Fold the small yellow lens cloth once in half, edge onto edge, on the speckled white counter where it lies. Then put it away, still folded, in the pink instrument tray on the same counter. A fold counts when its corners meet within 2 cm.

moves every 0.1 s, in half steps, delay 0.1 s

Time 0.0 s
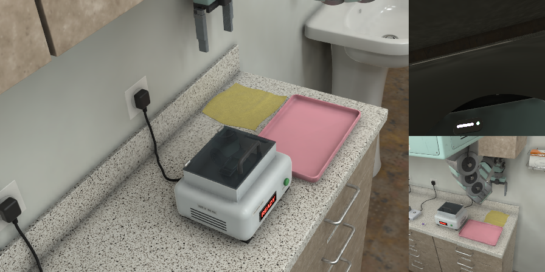C538 R493686582500600500555500584110e529619542

hold
R500506500
R500520500e500518500
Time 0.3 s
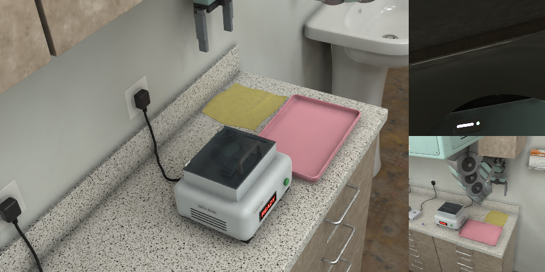C538 R493686582500600500555500584110e529619542

R500532500e500532500
R501536498e499538498
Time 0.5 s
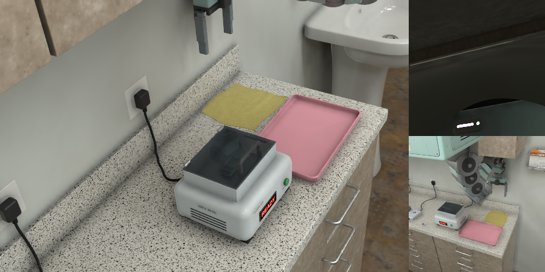C538 R493688582500600500555500584110e530620542

R500528500e500530500
hold
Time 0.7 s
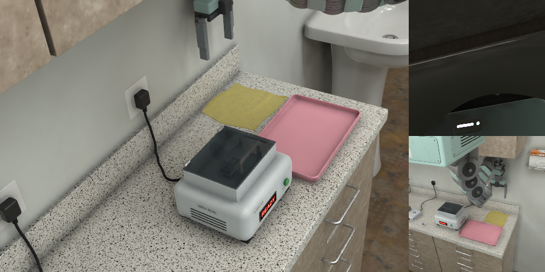C538 R493692582500600500555500584110e530625542

hold
hold
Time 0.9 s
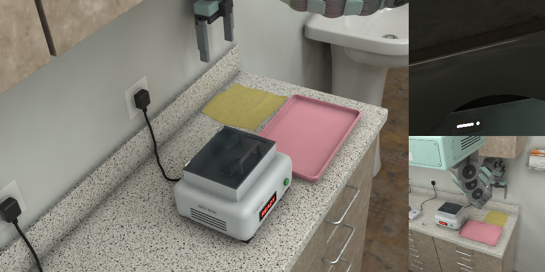C538 R493693582500600500555500584110e529626542

hold
hold
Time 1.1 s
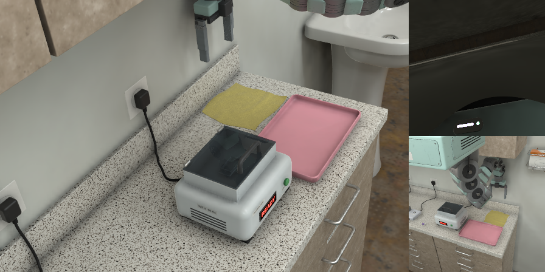C538 R493693582500600500555500584110e529626542

R503514489500500500491
R503530476500502500471e493530469
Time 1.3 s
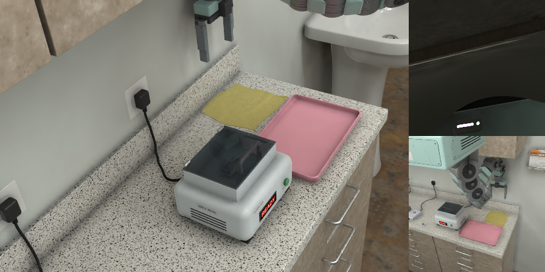C538 R493693582500600500555500584110e529626542

R504550459
R506564450500504500460
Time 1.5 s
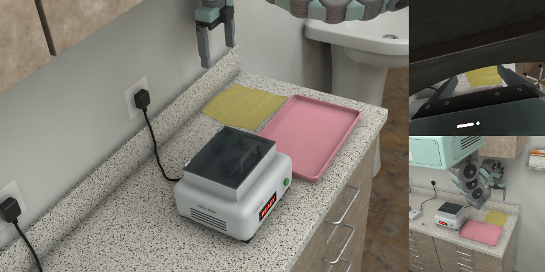C538 R494696579500600500555500583110e529629539

R509578439499504498460
R508580437502504499460
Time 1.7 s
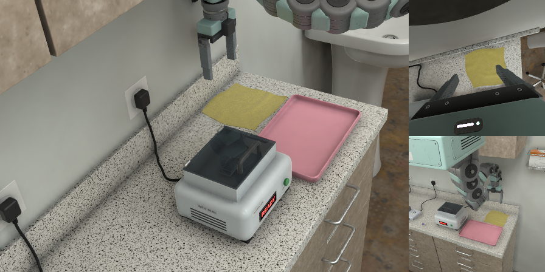C538 R494703574500600500556500583104e530634533

R507574441502504501460
R510570443500504500460
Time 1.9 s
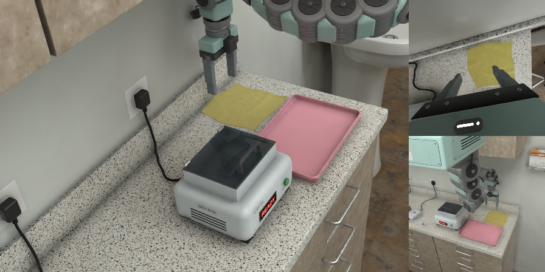C538 R495711568500600500557500582086e531639527

R505552461500502500460e514544462
R504536472500502500462e510536476
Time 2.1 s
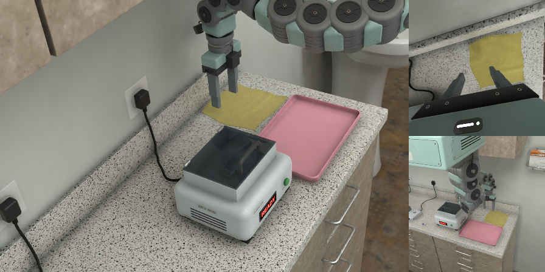C538 R496719561500600500559500581069e533643521

R499514490
R500506494
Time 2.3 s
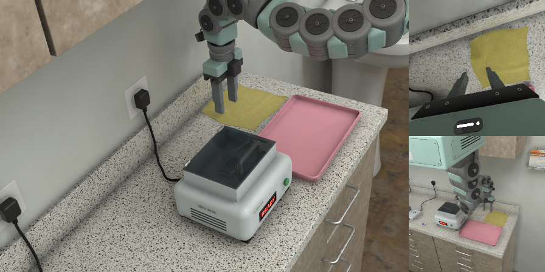C538 R497724558500600500559500580046e534647519

hold
hold
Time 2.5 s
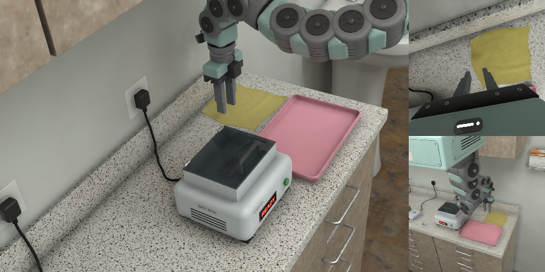C538 R497724558500600500559500580031e534648518

hold
hold
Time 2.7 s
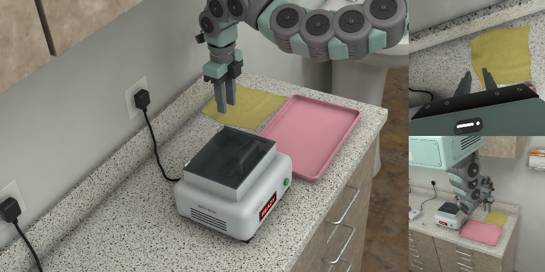C538 R497724558500600500559500580031e534648518

R498512501
R498526501
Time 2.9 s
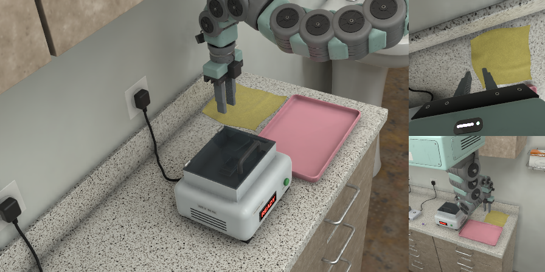C538 R496724558500600500559500580031e534648518

R498536501
R498538501501502502500
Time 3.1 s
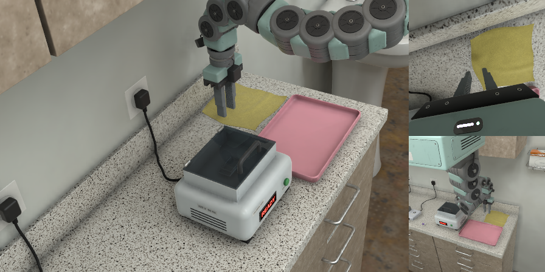C538 R496728557501600500559500581031e534649519

R498532501
R499526498
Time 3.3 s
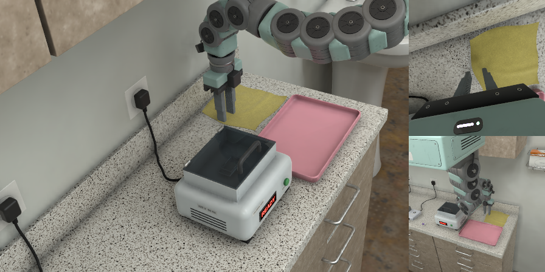C538 R496732558500600500560500580031e535651520

R500520500
R500518500
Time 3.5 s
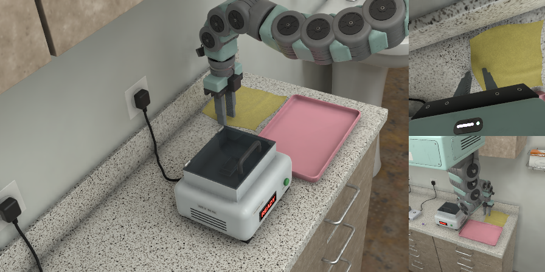C538 R496734557500600500560500580031e536653520

R500510500
hold
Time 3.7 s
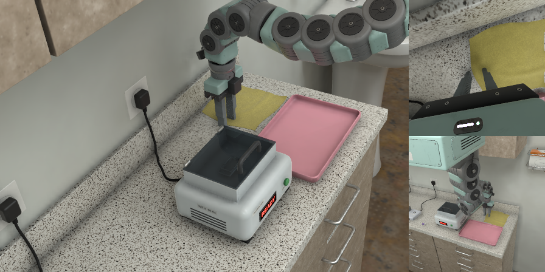C538 R496736557500600500560500580031e536654521

hold
R501504502500500500492
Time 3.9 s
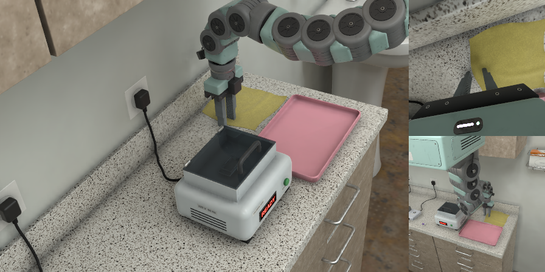C538 R496736557500600500560500580031e536654520

R501504504500500500484
R504504505
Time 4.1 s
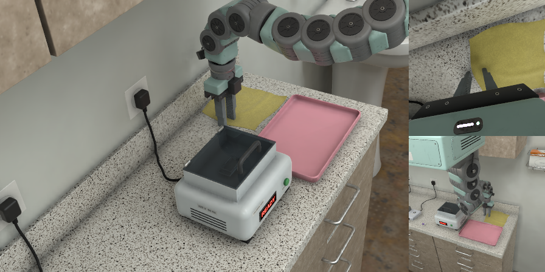C538 R496736558500600500560500580031e536654521

R506504506500500500478
R506504505
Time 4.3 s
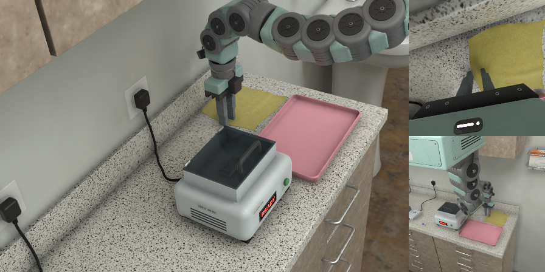C538 R496736558500600500560499580023e536654521

R505504503498500501493
R506504505
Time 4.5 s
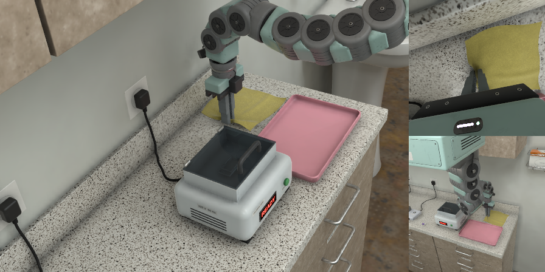C538 R497736559500600500560499580005e536654521

R506504506500500500495
R508504506
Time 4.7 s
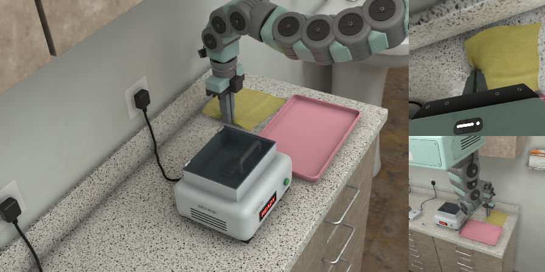C538 R497736559500600500560500580002e536654522

R506504505
R506504505
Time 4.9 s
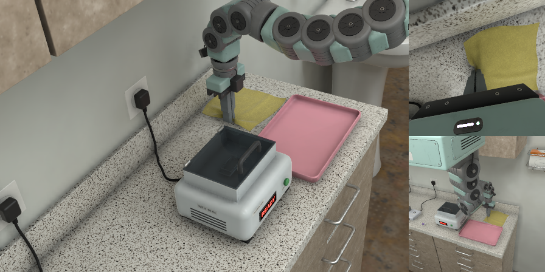C538 R498736560500600500560500580002e537654522

hold
hold
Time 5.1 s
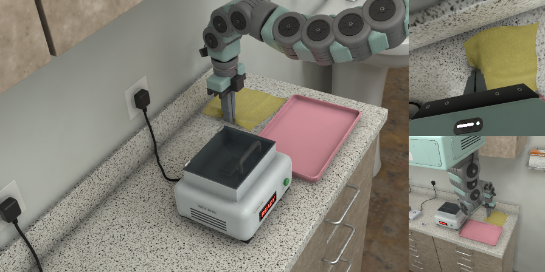C538 R498736560500600500560500580002e537655522

hold
R506488505497500503500
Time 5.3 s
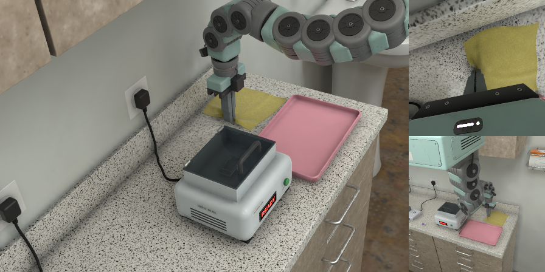C538 R498736560500600500560500580002e537655522

R512470511494500506500
R517458520492500507500
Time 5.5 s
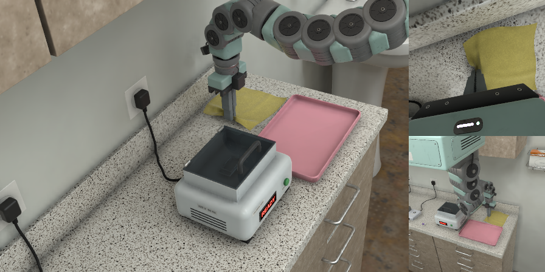C538 R499734561498600499560502580002e537654522

R523456527488500508500
R531462539481498512500
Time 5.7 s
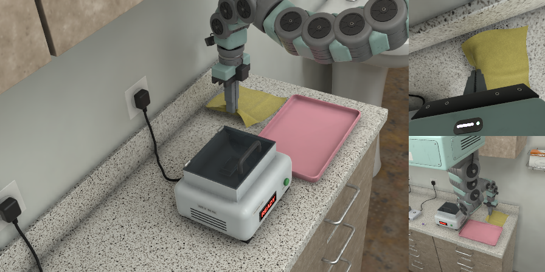C538 R501729564495600496560506580002e538652523

R537472547476498516500
R542482554472500519500
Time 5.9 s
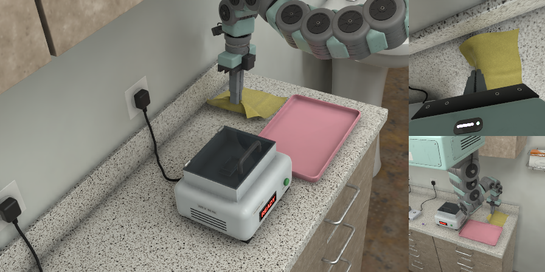C538 R504725568490599489559515579002e539651528

R543490554472500519500
R544498556472500519500e554498609
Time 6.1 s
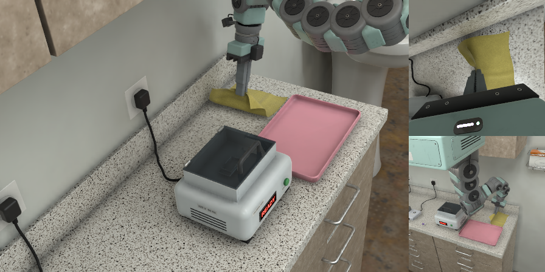C538 R508724574483596479558527577002e542651538

R541506552474498518500e561498611
R535508548477500520500
